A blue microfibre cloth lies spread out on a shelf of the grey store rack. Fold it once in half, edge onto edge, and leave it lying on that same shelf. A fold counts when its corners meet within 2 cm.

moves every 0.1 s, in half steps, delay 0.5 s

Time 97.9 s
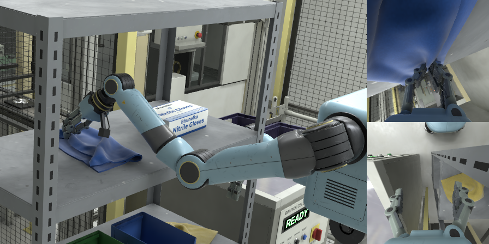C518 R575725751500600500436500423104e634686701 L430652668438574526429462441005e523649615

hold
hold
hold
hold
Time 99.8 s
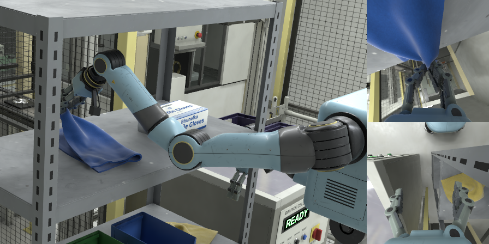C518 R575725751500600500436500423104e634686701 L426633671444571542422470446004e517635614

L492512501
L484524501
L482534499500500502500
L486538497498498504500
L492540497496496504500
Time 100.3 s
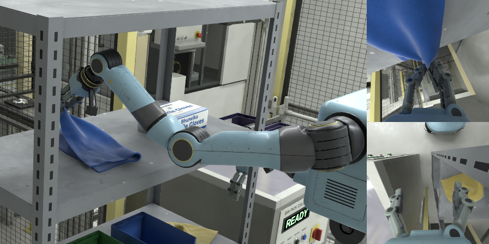C518 R575725751500600500436500423104e634686701 L425634671444571543421471446004e516634614

L496534498498494504500
L500528500
L500520500
L502512498
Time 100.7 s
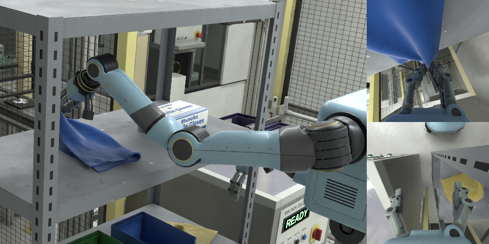C518 R575725751500600500436500423104e634686701 L422638671444571543421470446004e516634613

hold
hold
hold
L500498500498500500500
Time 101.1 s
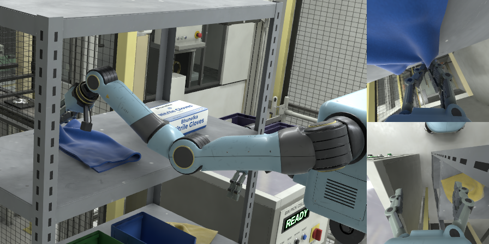C518 R575725751500600500436500423104e634686701 L420646671441570540424468444004e517639613

L500500500
L500506504502500498500
L500512506
L498514506502502498500
L500514504500500498510
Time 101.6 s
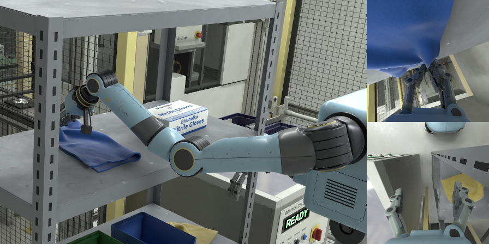C518 R575725751500600500436500423104e634686701 L421647671441570540424468444004e518640613

L496508498500500500500
L493504492500500500519
L489498489
L489494489500500500520
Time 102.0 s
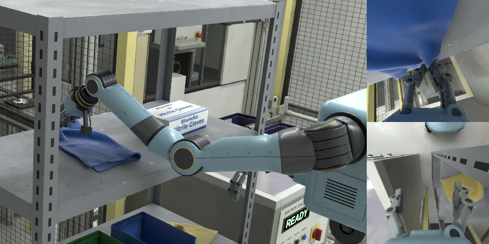C518 R575725751500600500436500423104e634686701 L420649672441570540424469444004e518639613

L489492491
L491490491500500500512
L497480492
L501470490
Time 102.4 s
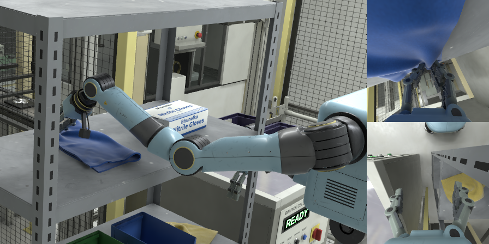C518 R575725751500600500436500423104e634686701 L419651672442571540423469444020e518639613

L509460487504496496500
L513456485507494491500
L511468491506494494500
hold
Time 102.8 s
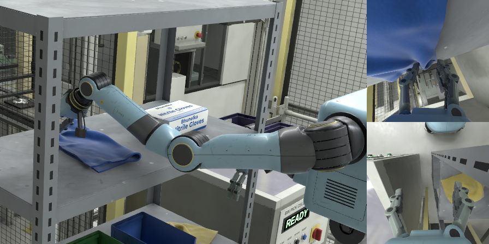C518 R575725751500600500436500423104e634686701 L417650670442571540423469444046e516636612

hold
L500500500
L502498496
L516494479502492500500
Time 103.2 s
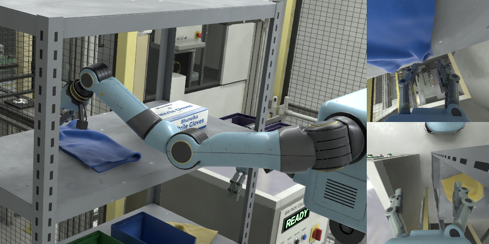C518 R575725751500600500436500423104e634686701 L418642667443572541424473441046e515634611

L531492458502484502500
L547494436502476502500
L556498422504470502500
L562502417504466502500
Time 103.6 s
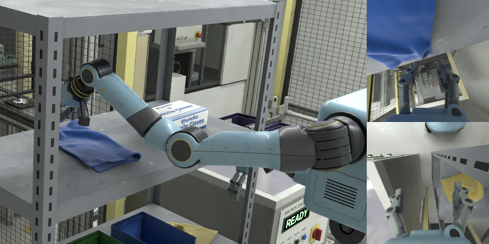C518 R575725751500600500436500423104e634686701 L418641667444572541424474440046e515634611

L562504415504466502500
L562508417504466502500
L562514417504466502500
L560520419504468502500
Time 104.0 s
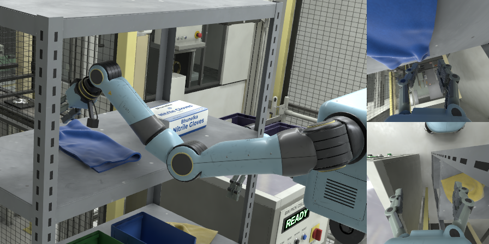C518 R575725751500600500436500423104e634686701 L424640659439571535431474432046e517644607

L556524424504470500500
L545528434502474500500
L534530451500480500500
L520520474
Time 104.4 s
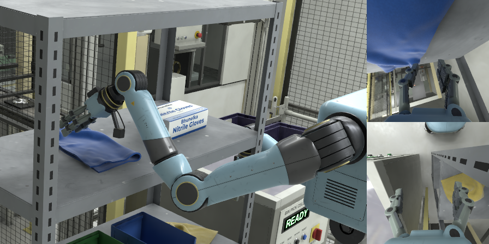C518 R575725751500600500436500423104e634686701 L439641640429568520453476415046e522661592

L507506491500496498500
hold
L500500500
L502502498
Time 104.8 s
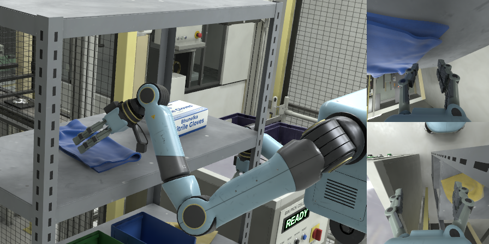C518 R575725751500600500436500423104e634686701 L450646626425566508471478407046e527669581

L504510496
L504518496
L502520498
L500516500
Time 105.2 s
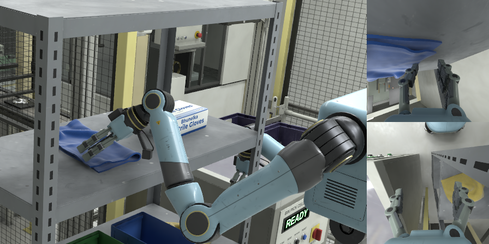C518 R575725751500600500436500423104e634686701 L451647624426567506473478406046e527669580

L502510500
L502504500500500500493
L500502502498500500500
L500502504494500500490
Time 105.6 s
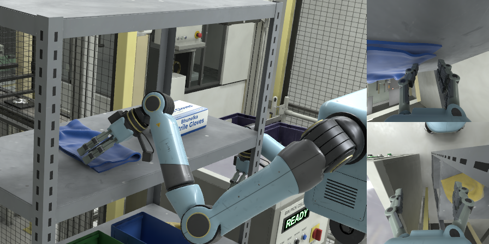C518 R575725751500600500436500423104e634686701 L451650623426567506473478406046e528671578

L502502506492500503500
L503502508490500503491
L503502510486500503500
L503502508486500503500
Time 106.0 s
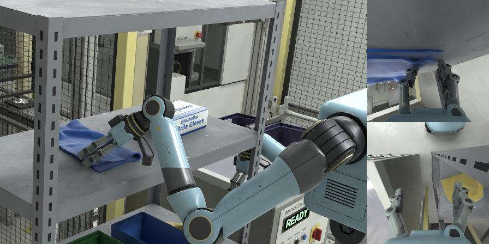C518 R575725751500600500436500423104e634686701 L452652623426566506473478406039e529671578

L502502504490500503500
hold
hold
L500502504492500501493
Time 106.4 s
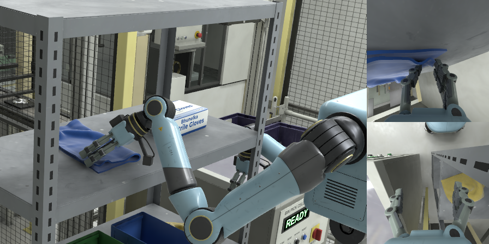C518 R575725751500600500436500423104e634686701 L452652625424565502474473407024e531673584

L503502508488500503490
L503500512490500503490
L503498510494500500491
L503496508498500500493
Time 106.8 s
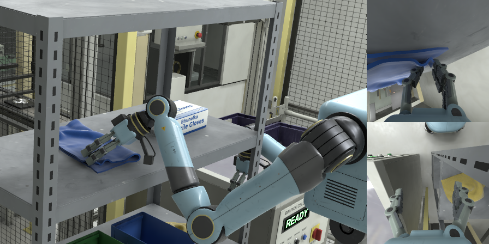C518 R575725751500600500436500423104e634686701 L452652625423564499474467409023e532674586

L503496508
L502496506500500500495
L502494502
L502488500502502502500
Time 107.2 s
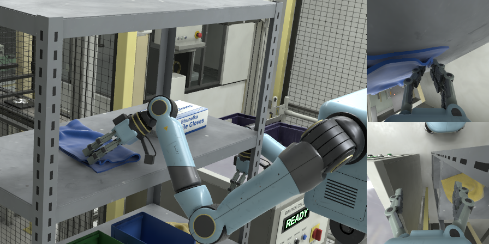C518 R575725751500600500436500423104e634686701 L452652627422563495475462411014e533675591

L502480500504506502500
L502472500508508501500
L504468502510510501500
L504476502
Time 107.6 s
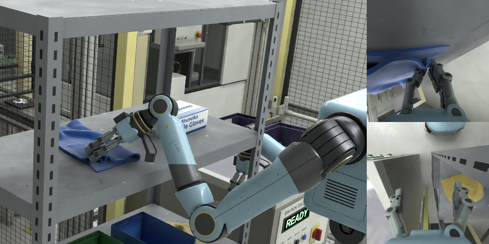C518 R575725751500600500436500423104e634686701 L453651629422563495475461412003e534675594

L502490500
hold
hold
L506478502502510502500
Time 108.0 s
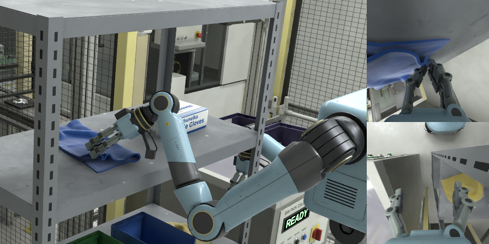C518 R575725751500600500436500423104e634686701 L453648629422562499472463411002e532673592

L512458505506520504500
L518448505510526503500
L520452501512528503500
L520458495510526501500
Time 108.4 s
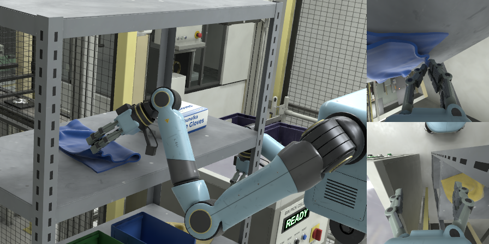C518 R575725751500600500436500423104e634686701 L453645629421562503469466411002e530672590

L517468491508522501500
L515480487506518500500
L513492485502512500500
L509498489500508500500
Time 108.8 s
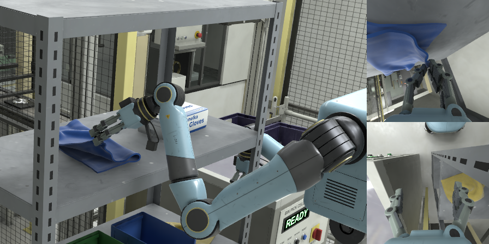C518 R575725751500600500436500423104e634686701 L455638630421560514460468414002e527669585

hold
hold
hold
hold
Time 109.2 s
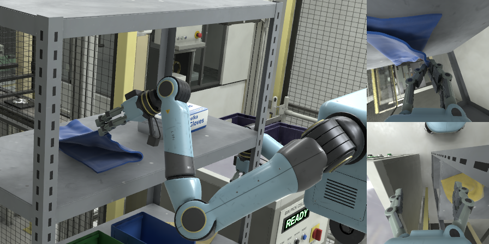C518 R575725751500600500436500423104e634686701 L459631628424558530447472420002e522662566

hold
L499508490500502500500
L495520482500504498500
L490532475500504496500
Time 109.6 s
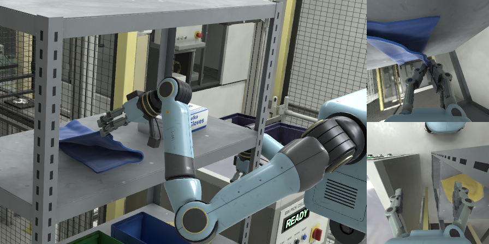C518 R575725751500600500436500423104e634686701 L460631627425558532445472421002e522661564

L488538469498504494500
L488542469495502492500
L490542471493502492500
L492540477496502494500
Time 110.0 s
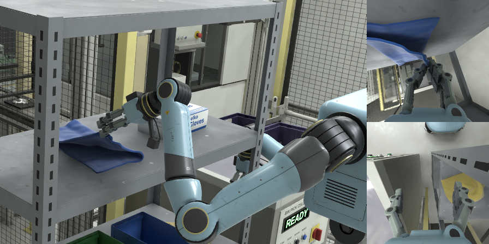C518 R575725751500600500436500423104e634686701 L460633626425558532445472422002e522661562

L495534480498500496500
L497526486
L499516492
L502508496
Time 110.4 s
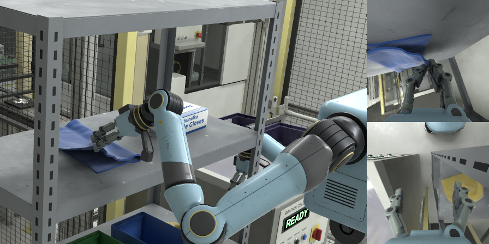C518 R575725751500600500436500423104e634686701 L457641620428562532442473423002e525657548

hold
hold
hold
hold
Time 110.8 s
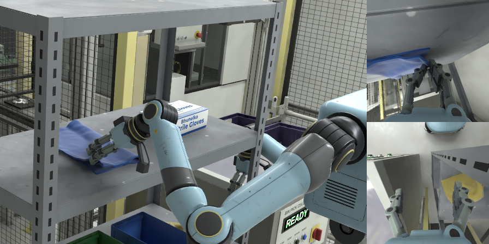C518 R575725751500600500436500423104e634686701 L456648616430564531441472424002e527654540

L500504498
L500508494
L502508494
L502506494
L502502496
hold
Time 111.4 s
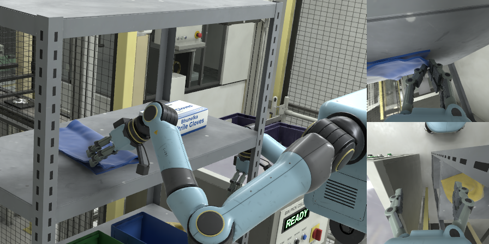C518 R575725751500600500436500423104e634686701 L456649616430564531441472424002e528653538

hold
hold
hold
hold
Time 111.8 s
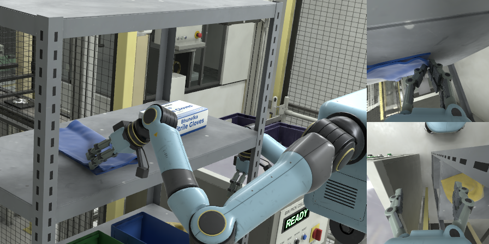C518 R575725751500600500436500423104e634686701 L456650615430564531441472424002e529652536

hold
L502500500500500500512
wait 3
L502500498500500500513
hold
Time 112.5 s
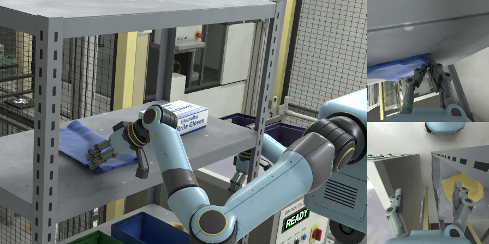C518 R575725751500600500436500423104e634686701 L456650615430564531441472424005e529651535

hold
L500498500
L500494500500500500513
L500486500
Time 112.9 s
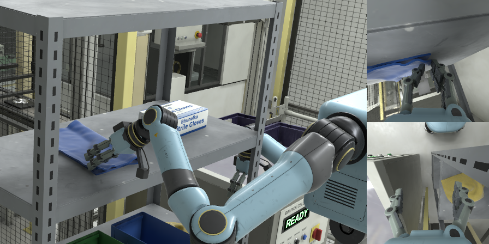C518 R575725751500600500436500423104e634686701 L456650615430564531441473424016e529651535

L502470500500500500512
L502452500
L506438496500500500504
L511432487
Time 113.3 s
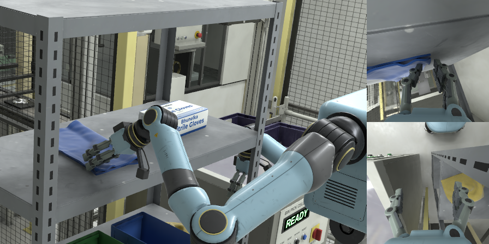C518 R575725751500600500436500423104e634686701 L456650615430564531441473424030e529651535

L515444485
L509472491
L502492498
hold
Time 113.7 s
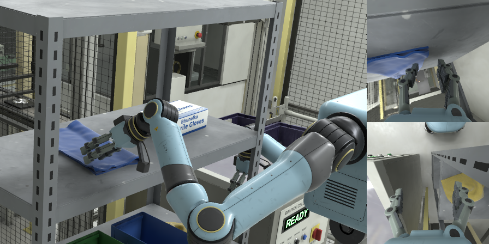C518 R575725751500600500436500423104e634686701 L456645615430564531441473424046e527650537

hold
L502500500
hold
hold
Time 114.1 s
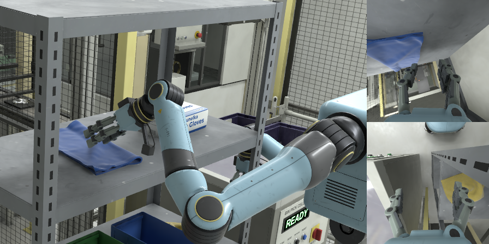C518 R575725751500600500436500423104e634686701 L458634612430564531441473424050e524643536

L502500500
hold
hold
L502498500
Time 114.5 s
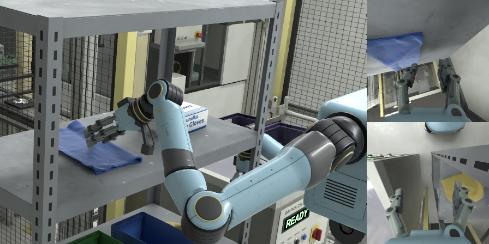C518 R575725751500600500436500423104e634686701 L458634613430564531441473424050e524643536

L506496500500502498505
L530484502499506492500
L556474500499508486510
L574470496497510484500
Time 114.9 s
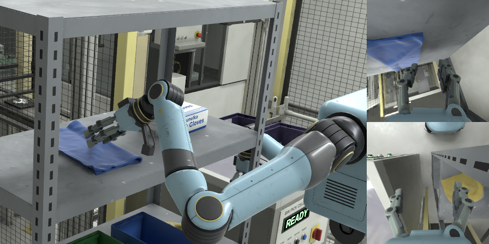C518 R575725751500600500436500423104e634686701 L458634613430564531441473424050e524643535

L580472494495510482505
L579476490493510482500
L579480486491510483504
L581484480489508481500
L578486476487508483500
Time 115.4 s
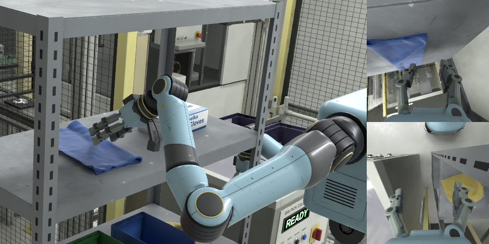C518 R575725751500600500436500423104e634686701 L464632613434568533437475426060e524639533

L551492482491506489500
hold
hold
hold
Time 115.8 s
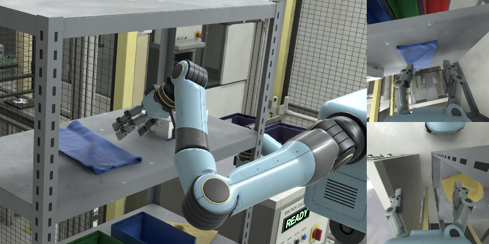C518 R575725751500600500436500423104e634686701 L480627611445576533430479432070e524630529

hold
hold
hold
hold
